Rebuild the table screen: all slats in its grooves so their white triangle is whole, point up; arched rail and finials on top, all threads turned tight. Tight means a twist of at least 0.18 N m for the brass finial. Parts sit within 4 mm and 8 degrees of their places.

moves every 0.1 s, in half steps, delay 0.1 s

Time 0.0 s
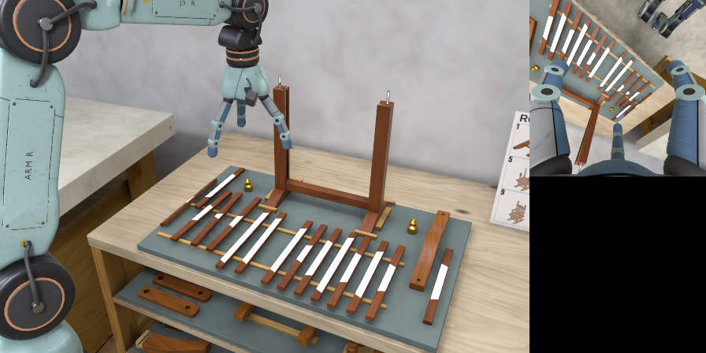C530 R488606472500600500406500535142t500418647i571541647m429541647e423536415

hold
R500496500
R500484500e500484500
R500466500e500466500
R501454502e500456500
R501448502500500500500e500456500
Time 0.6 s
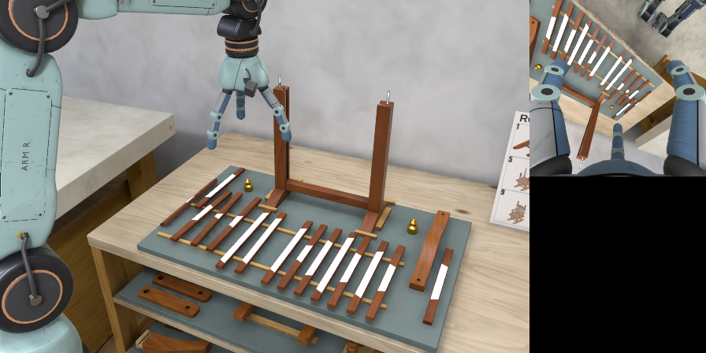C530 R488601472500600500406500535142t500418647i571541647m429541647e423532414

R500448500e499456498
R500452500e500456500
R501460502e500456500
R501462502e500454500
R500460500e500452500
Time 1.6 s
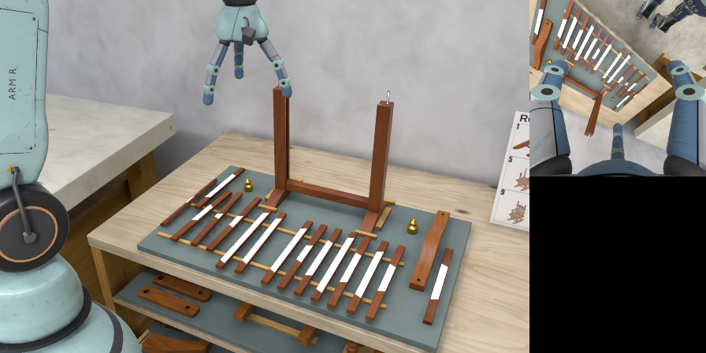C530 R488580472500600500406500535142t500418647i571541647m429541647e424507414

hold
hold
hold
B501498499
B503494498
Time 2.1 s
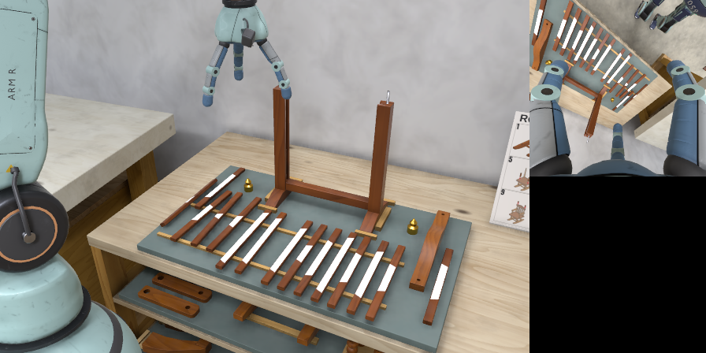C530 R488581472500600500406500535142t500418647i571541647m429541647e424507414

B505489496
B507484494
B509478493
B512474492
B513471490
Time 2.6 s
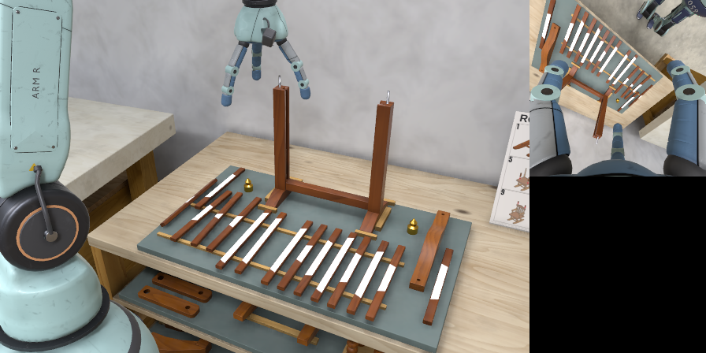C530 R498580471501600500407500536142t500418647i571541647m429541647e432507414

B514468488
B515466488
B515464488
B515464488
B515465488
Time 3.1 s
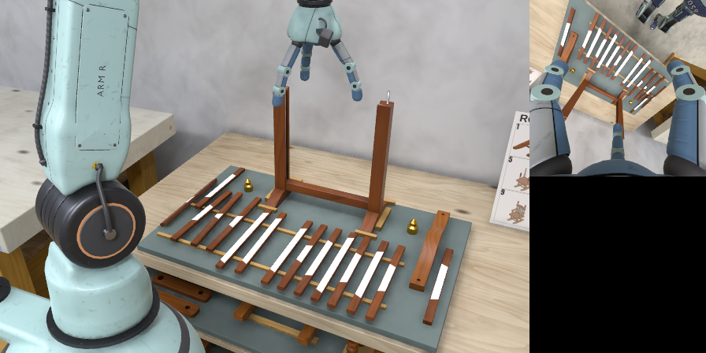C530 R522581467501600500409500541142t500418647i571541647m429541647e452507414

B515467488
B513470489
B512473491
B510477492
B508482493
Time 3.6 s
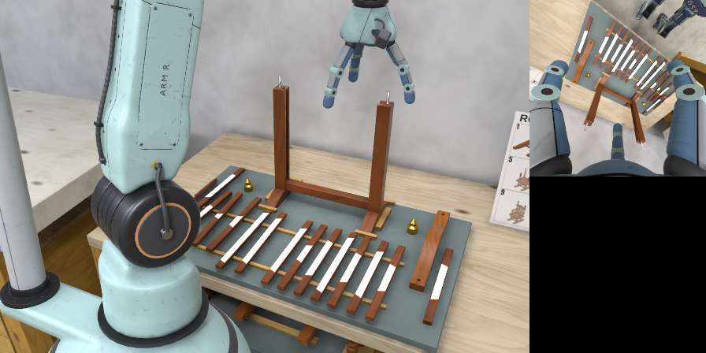C530 R543580463500600500410500544142t500418647i571541647m429541647e472507413

B506486495
B504491497
hold
hold
hold
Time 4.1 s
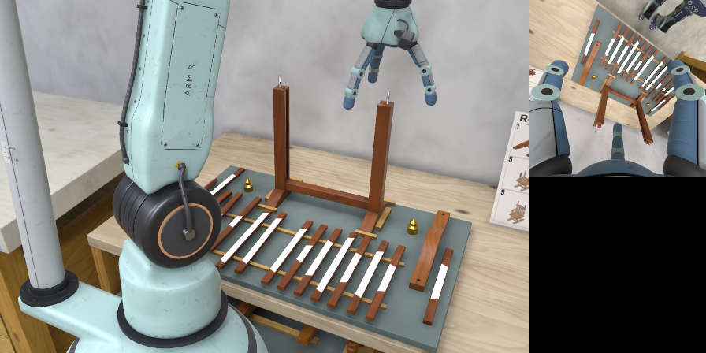C530 R550581462500600500411500546142t500418647i571541647m429541647e480507412

hold
hold
R490498507t500507500i494497500m506497500
R472502516t500512500i490494500m510494500
R452536526t500511500i490494500m510494500
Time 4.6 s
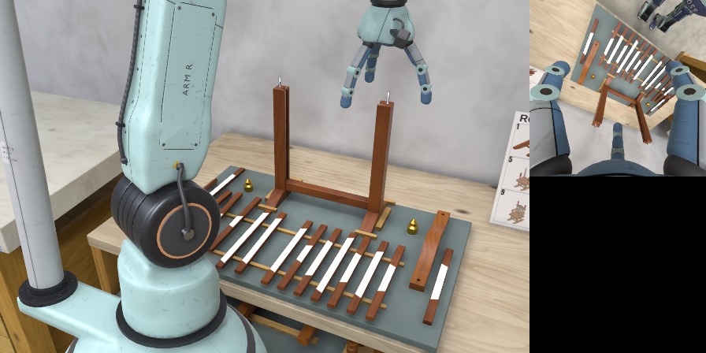C530 R548580463500600500411500546138t500423647i567539647m433539647e479507412

R441574534t500509499i491495499m509495499
R434594539t500506500i491495500m509495500
R431600542t500505500i490495500m510495500
R430600540t500505500i490494500m510494500
R430600540t500507500i490494500m510494500
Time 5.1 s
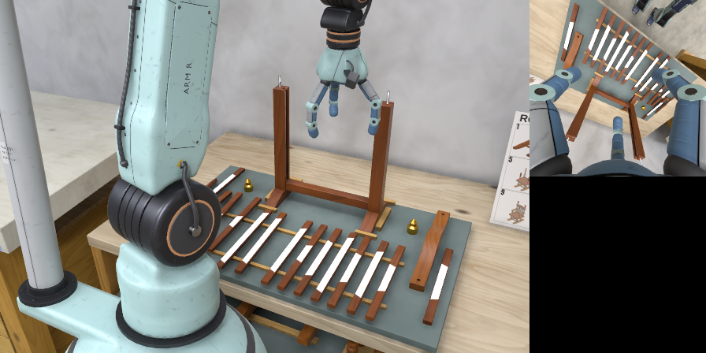C530 R529605474501600500411501545102t500437647i550529647m450529647e477507415

R430600540501502502500t500508500i490494500m510494500
R432598539t500508500i490494500m510494500
R432598539t500508500i490494500m510494500
R433600540t500509500i490494500m510494500
R431600542t500509500i489494500m511494500
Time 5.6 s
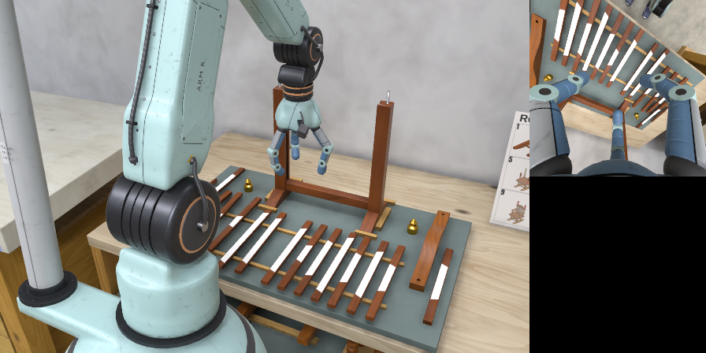C530 R512630484500600500411500546074t500448647i536521647m464521647e479511425

R433598540t500511500i489494500m511494500
R432600539t500512500i489494500m511494500
R430602540t500512500i490494500m510494500
R431600542500502500500t500513500i495497500m505497500
R433600540t500513500i496497500m504497500
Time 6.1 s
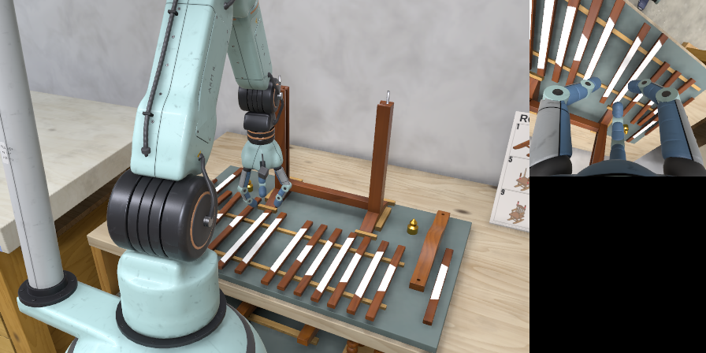C530 R493658495500600500411500546039t500466647i521512647m479512647e480522447

R438596537t500507500i498499499m502499499
R447586532t500507497i487493495m513493495
R467566522t500504500i499499500m501499500
R484544509t500509497i491494496m509494496
R495520504t500501501i505503502m495503502
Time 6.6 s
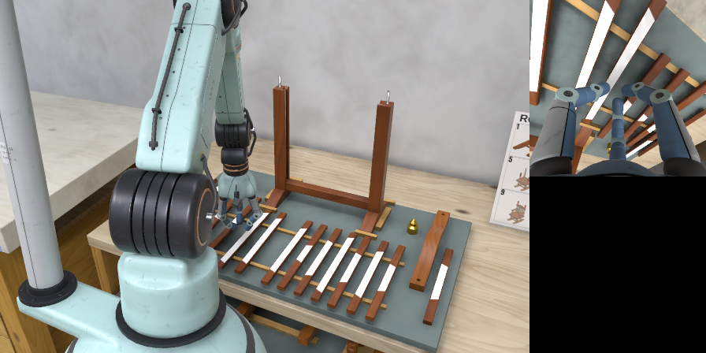C530 R479681503500600499412500547017t500481646i513507645m487507645e476540468

R500506500501500502500
hold
hold
hold
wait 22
R504508505
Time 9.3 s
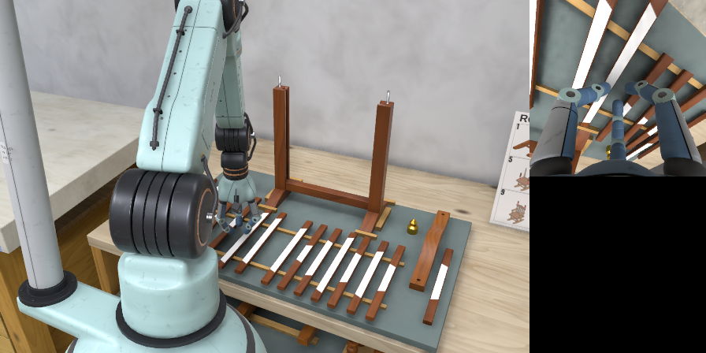C530 R479682503500600500412500547025t500480646i518510647m482510647e476541468

R508516507
R505518504501500502500
R501514502
R502508499
hold
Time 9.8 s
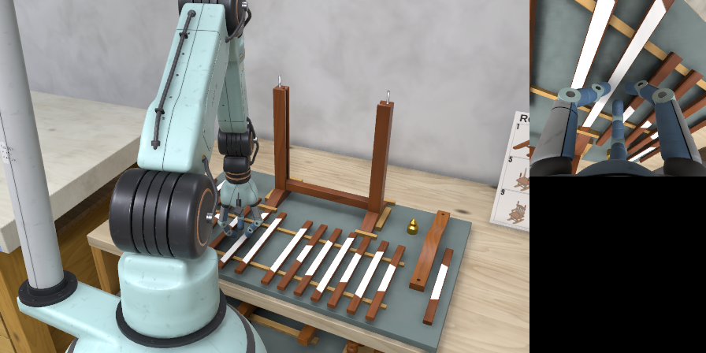C530 R480685504499600500412499547024t500480646i518510647m482510647e477543470

R504504499
R509504496t500499501
R512506493
R512508493t500498501
R511508494t500498501
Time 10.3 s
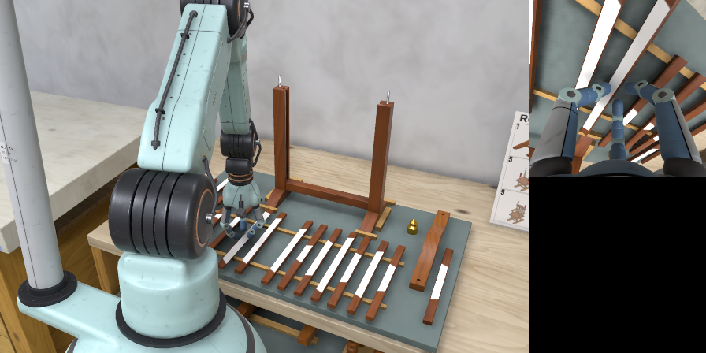C530 R481686503499600500412499547024t500480646i518510647m482510647e479544470

R509506496
R509502496
Rt500501500
R503500498
Rt500506500i496497500m504497500
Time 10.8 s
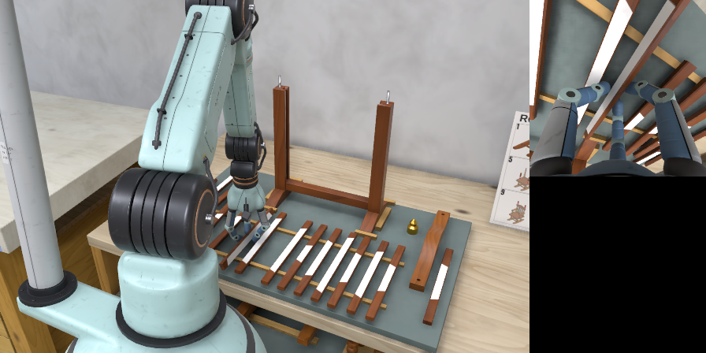C530 R484687502499600501412499547025t500479647i518510647m482510647e480544470

Rt500506500
Rt500506500i495497500m505497500
Rt500506500i495497500m505497500
Rt500501499i499500500m505497500
Rt500508496i493495496m507495496
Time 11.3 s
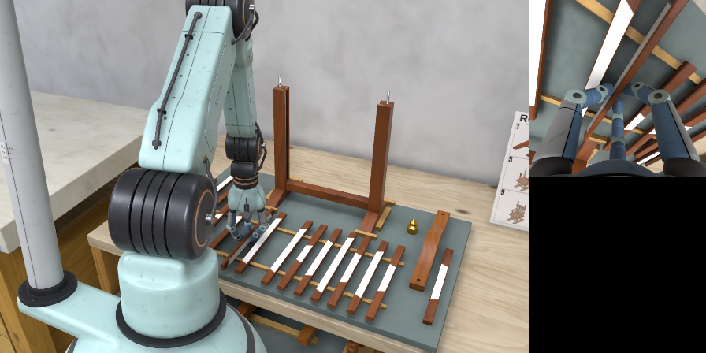C530 R484687502499600500412499547015t500485648i513508647m487508647e481544470

Rt500520489i479487485m521487485
Rt500530481i469480473m530481473
Rt500532478i470480471m530479470
Ri471480471
hold
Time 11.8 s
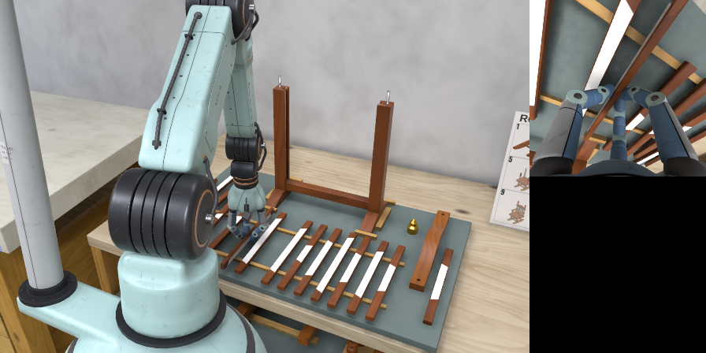C530 R484687502499600500412499547004t500487646i505507643m495507644e481544470

hold
R501480502
R508456504500502500500
R523426510500514500500
R537406520500528503500
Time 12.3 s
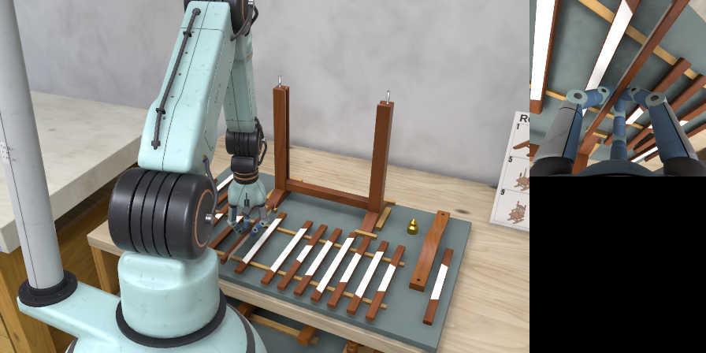C530 R485683502499600501412499548004t500487646i505507643m495507644e480541467

R548400527498540504500
R553404530496546505500
R554408532496552505500
R552412529496556505500
R550414527496556505500
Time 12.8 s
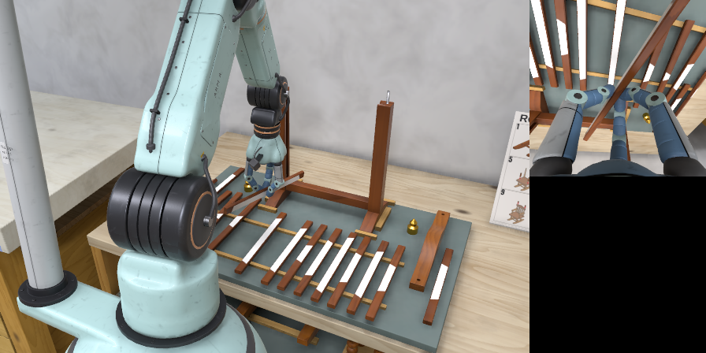C530 R497656509495600500437497577004t500487646i505507643m495507644e484529455

R552414529495556506500
R552416529495556506500
R549416528494556505500
R550414527494556505500
R550414527492556506500
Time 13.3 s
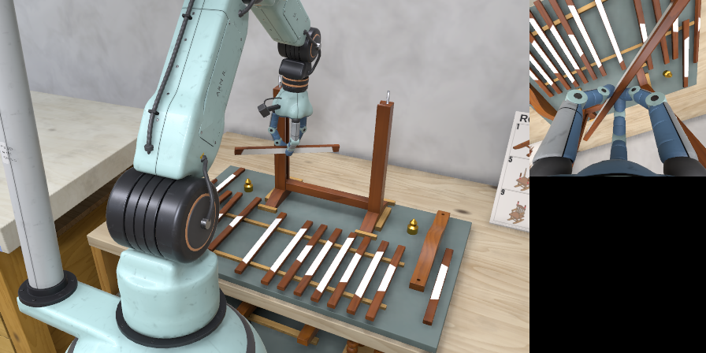C530 R512630518489599500491499600004t500487646i505507643m495507644e488526449

R552412529491554504500
R553410530492552503500
R553412530494546505500
R550422530494536505500
R539446528496524501500
